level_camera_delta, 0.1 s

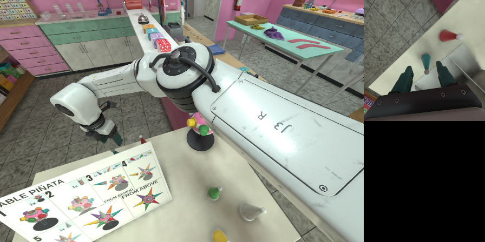R -296 455 251, 0 100 0, 99 0 -17, 60. Base. Head -20 52. Camera 1399, 0 79 62, 100 0 0

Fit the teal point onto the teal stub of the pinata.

R500514496 B500500500 E500499
